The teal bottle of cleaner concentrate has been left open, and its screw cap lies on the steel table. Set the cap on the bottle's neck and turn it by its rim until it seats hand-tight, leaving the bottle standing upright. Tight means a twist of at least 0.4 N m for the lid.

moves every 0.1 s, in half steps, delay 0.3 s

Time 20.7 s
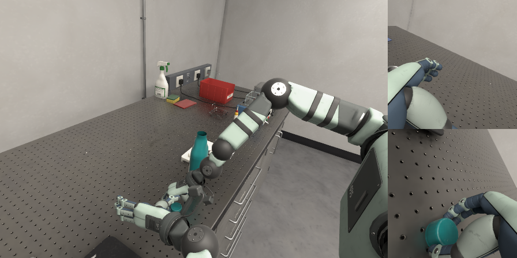C528 R499653380500600500400500504037t513512605i520560606m505563605r492534555e566551401 L482610349487534593599500514081t512531589i518390589m503389591r489389588e506565248

Rt502523495i499488497m500490497r500500498
Rt502523495r500500498
Rr500500498
Rt502523494m499490497r500500498
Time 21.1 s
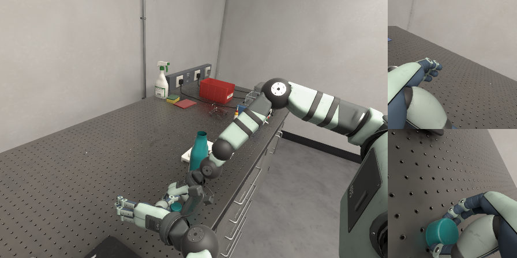C528 R499653380500600500400500504033t513515604i520559605m505561605r492534554e566551401 L482610349487534593599500514081t512531589i518390589m503389591r489389588e506565248

Rr500500498
hold
Ri498488496r500500498
R503494500 Lt500498502i500502502m500502502r500501501
R503472500e508486507 Lt500495505i500505505m500506505r500505504
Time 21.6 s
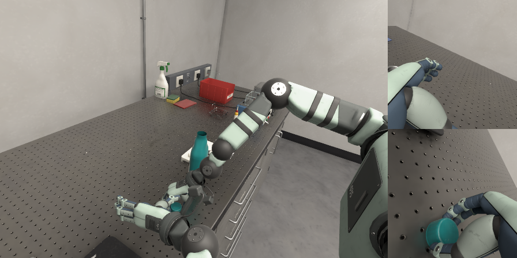C528 R499653380500600500400500504032t513516604i521559606m505561605r492534550e566551401 L482610349487534593599500514081t512531589i518390589m503389591r489389588e506565248

R504444502498498501500r500501498 Lt500492507i500509507m500509507r500508507
R506418505500484500500 Lt500490508i500511508m500508506r500510508
R510400510499468498500 Lt500492505i500506504m500506504r500505504
R511392515499454498500t502524493i498487496m500489496r500501499 Li500503502r500505503
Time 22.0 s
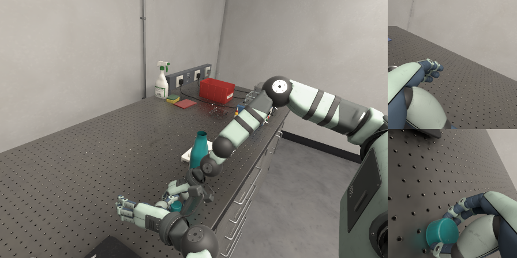C528 R498649380500600500400500503032t513516604i521559605m505561605r492534549e567550401 L482610349487534593599500514081t512528592i518393593m503393594r489392590e506565248

R512392516500446500500t503527492i498485496m500487496 Lt500499499i500504502m500503501
R510394517500444500500t503530490i497484495m500486495 Lt500506496i500501501r500502501
R510394517499444498500t503532489i497483495m500485495 L505500504500502500500t500503498i500501501m500501501
R510392517499444498500 L517504520500506500500t500498501
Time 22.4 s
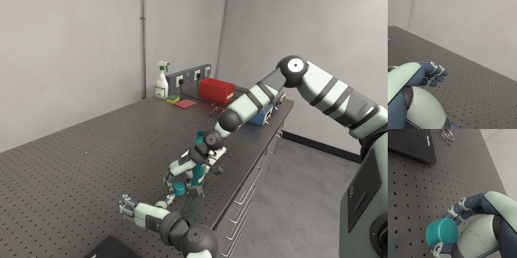C528 R500628382500600500402500478032t513516604i521559605m505561605r492535547e574536406 L482610349487534593599500514081t512519599i518401598m503401600r489400597e506565248

R513394518499444498500 L533510542500512500500t500489505i500506502m500502501
R517404527499444498500 L550518565500520500500t501500500i500501500m500501500
R521420539499444498500 L559522578500524500500t500500501
R530440555497444500500 L564522585500524500500t500494502i500503501m500502500
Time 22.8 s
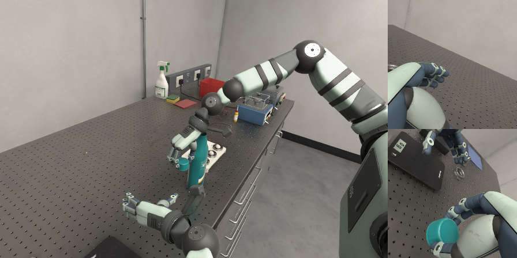C528 R501606386500600500420500440032t513516604i520559605m505561605r492536547e583525408 L484611352490534594599500511081t512520598i518403600m503402600r489402597e505565249

R535456566497444500500 L564522585500524500500t500501499i500498499m500499500
R540464572500444500500 L566524583500526500500t500498500i500499500m500500501
R541468569500444500500 L563524583498526501500t500504499i500497499m500499500e498518576
R535478561499450498500 L557526585500520500500e504522581
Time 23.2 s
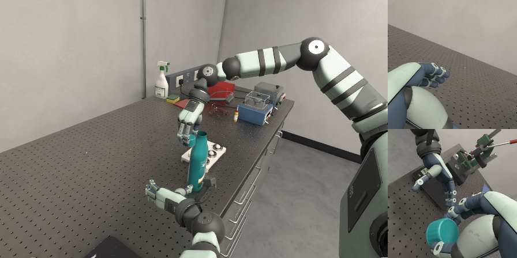C528 R506590395500600499451499413031t513516604i520559605m505561605r492536547e586523410 L496615369506534594600500494081t513515600i517406600m503404601r489402597e501568263

R530494552500458497500 L548532586500514500500e511526586
R524508540502468499500 L539536591500508500500e518536589
R516514528500478500500t502528491i498484496m500486495 L530536589
R509510513500488500500t502522494i499488497m500489496r500501500 L525524578
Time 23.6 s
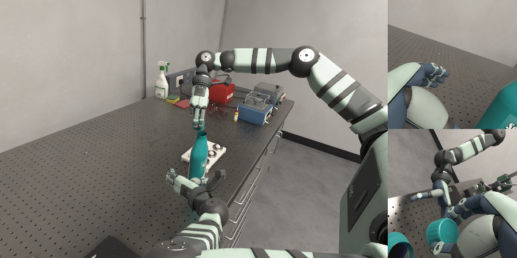C528 R513585410500600499488499401031t513516604i520559605m505561605r492536547e585530413 L509621387521534592598500478081t513518599i518403600m503403601r489402597e500571281

L520510565
L516500550
L513498538
L510498530
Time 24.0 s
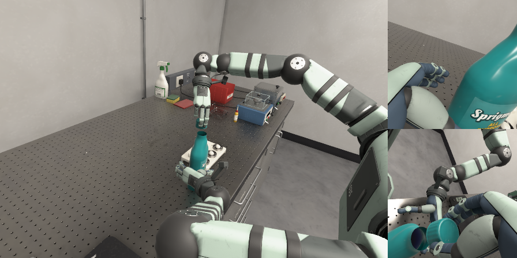C528 R515587416500600499502499400032t513516604i520559605m505561605r492536547e582536415 L514628404523534591597500475081t513519599i518403600m503403601r489402597e505578298

L508500524
R503500498 L505498514
hold
hold
